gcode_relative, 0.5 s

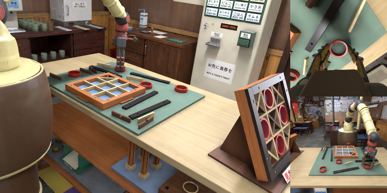R 754 118 43, -1 0 -100, 70 71 -1, 67. Base. Camera -249 -889 507, 71 56 -42, 65 -76 8

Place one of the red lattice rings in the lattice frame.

G91 G1 X-25.6 Y-23.6 Z46.8 A0.0 B0.0 C0.0 S60.0
